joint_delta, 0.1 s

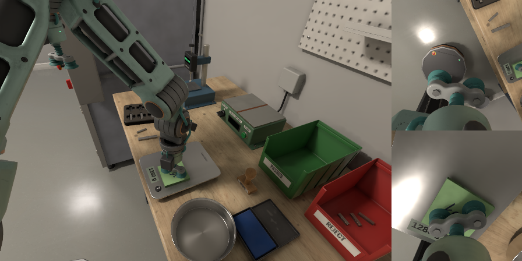R joints 133 -9 -34 123 -31 -15 -10, 435 -355 27, 0 0 -100, 0 -100 0, 0. L joints 152 -7 55 88 45 -62 11, 456 -45 290, 0 0 -100, 0 -100 0, 40. Torso joints 673. Camera 84 -516 501, 75 22 -63, 32 -95 5

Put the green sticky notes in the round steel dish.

R498500501499501500501500 L500498499497500498499500
